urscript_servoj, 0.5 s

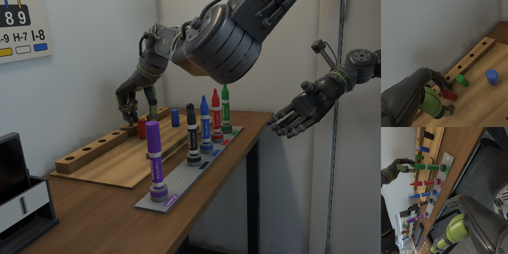R joints -22 11 -36 111 49 -38 77, 233 114 843, -6 100 8, 61 10 -79, 96, tips 15 -12 123, 21 106 124, 4 106 125, -13 107 122, -28 104 102. L joints 28 32 -36 84 17 -63 43, 558 272 796, 0 0 -100, -98 -20 0, 47, tips 15 -13 125, 23 -74 125, 6 -75 125, -10 -40 66, -21 -39 60. Torso joints 477. Camera -161 775 1045, 70 -65 -30, -70 -71 -6
servoj([-0.3859, 0.1899, -0.6210, 1.9353, 0.8497, -0.6582, 1.3381]) # right
rq_move(0) # right
set_thumb([0.015, -0.012, 0.123]) # right
set_index([0.021, 0.106, 0.124]) # right
set_middle([0.004, 0.106, 0.125]) # right
set_ring([-0.013, 0.107, 0.122]) # right
set_little([-0.028, 0.104, 0.102]) # right
servoj([0.4840, 0.5671, -0.6213, 1.4662, 0.2962, -1.0912, 0.7469]) # left
rq_move(131) # left
set_thumb([0.015, -0.013, 0.125]) # left
set_index([0.023, -0.074, 0.125]) # left
set_middle([0.006, -0.075, 0.125]) # left
set_ring([-0.010, -0.040, 0.066]) # left
set_little([-0.021, -0.039, 0.060]) # left
set_torso([0.477])

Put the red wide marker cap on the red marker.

servoj([0.4788, 0.5583, -0.6238, 1.4439, 0.2863, -1.0691, 0.7481]) # left
rq_move(157) # left
set_thumb([0.015, -0.021, 0.124]) # left
set_index([0.023, -0.072, 0.125]) # left
set_middle([0.006, -0.071, 0.125]) # left
set_ring([-0.010, -0.040, 0.067]) # left
set_little([-0.021, -0.039, 0.059]) # left
